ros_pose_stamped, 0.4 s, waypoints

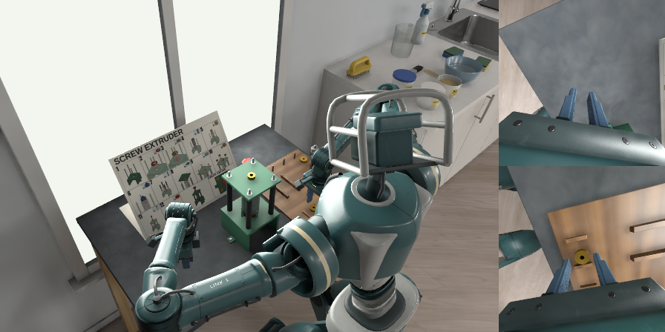R 290 -157 35, 1 0 -100, 100 0 1, 42. L 352 340 85, 1 0 -100, 84 -54 1, 22. Base. Camera -268 654 1090, 55 -49 -68, -65 -76 2
right_pose: {position: {x: 0.2900, y: -0.1572, z: 0.0354}, orientation: {x: 0.707, y: 0.707, z: 0.001, w: 0.003}}
right_gripper: {position: 0.0421}
left_pose: {position: {x: 0.3520, y: 0.3404, z: 0.0846}, orientation: {x: 0.878, y: 0.478, z: 0.006, w: 0.004}}
left_gripper: {position: 0.0218}
base: {forward: 0.0000, left: 0.0000, turn_left: 0.000}

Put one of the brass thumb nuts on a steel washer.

right_pose: {position: {x: 0.2901, y: -0.1555, z: 0.0147}, orientation: {x: 0.706, y: 0.708, z: 0.002, w: 0.003}}
left_pose: {position: {x: 0.3519, y: 0.3404, z: 0.0845}, orientation: {x: 0.878, y: 0.478, z: 0.006, w: 0.004}}
base: {forward: 0.0000, left: 0.0002, turn_left: 0.000}
